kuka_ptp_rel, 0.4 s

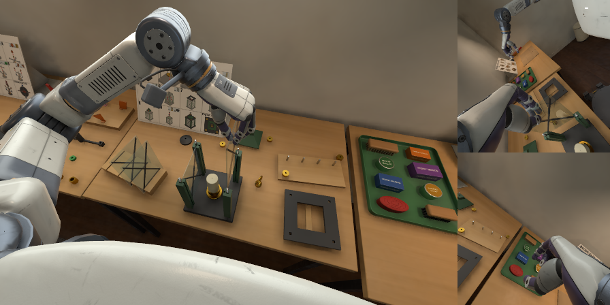R joints 87 101 -78 131 76 -66 35, 416 -407 1107, 0 0 -100, 100 -2 0, 22, tips 15 21 124, 15 73 125, 6 43 74, -10 40 66, -21 40 59. L joints 63 44 -48 125 97 -80 -16, 395 71 1115, 2 -6 -100, 1 100 -6, 0, tips 15 -37 125, 24 -51 126, 6 -52 124, -10 -43 57, -22 -42 52. Torso joints 754. Base. Head 14 55. Camera 120 17 1454, 56 14 -82, 24 -97 0

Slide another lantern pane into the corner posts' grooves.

R: GRIP(22.1)
L: PTP_REL {A1 -0.76, A2 0.18, A3 -0.26, A4 0.12, A5 -0.61, A6 0.44, A7 -0.43}
